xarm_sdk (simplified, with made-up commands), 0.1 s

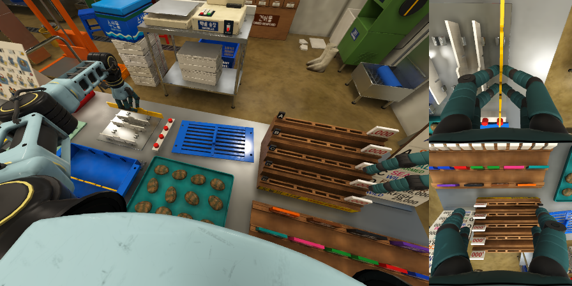R 284 -312 312, 0 0 -100, 0 100 0, 112, tips 19 -66 131, 19 66 131, -19 66 131, -19 -66 131. L 532 541 66, 0 0 -100, 100 -1 0, 0, tips 19 8 130, 19 -7 131, -19 -7 131, -19 7 131. Base. Camera 126 18 568, 52 14 -84, 25 -97 0
right.set_servo_cartesian([283.7, -311.9, 312.3, -179.9, -0.2, 180.0])
right.set_gripper_position(850)
right.move_thumb(18.6, -65.9, 131.1)
right.move_index(18.6, 65.7, 131.2)
right.move_middle(-18.6, 65.7, 131.2)
right.move_ring(-18.6, -65.7, 131.2)
left.set_servo_cartesian([531.7, 540.6, 66.2, 179.8, -0.1, 89.6])
left.set_gripper_position(0)
left.move_thumb(18.6, 7.7, 130.1)
left.move_index(18.6, -6.8, 130.8)
left.move_middle(-18.6, -7.1, 130.6)
left.move_ring(-18.6, 7.5, 130.6)
base.move(0.0, 0.0, 0.0)

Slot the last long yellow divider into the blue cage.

right.set_servo_cartesian([283.4, -312.1, 312.5, -180.0, -0.1, 180.0])
right.move_thumb(18.6, -65.8, 131.2)
left.set_servo_cartesian([492.2, 540.7, 97.9, 180.0, 0.1, 89.6])
left.move_thumb(18.6, -3.8, 124.8)
left.move_index(18.6, 11.5, 120.3)
left.move_middle(-18.6, 10.6, 120.9)
left.move_ring(-18.6, -10.7, 121.1)
base.move(0.1, -0.1, 0.0)
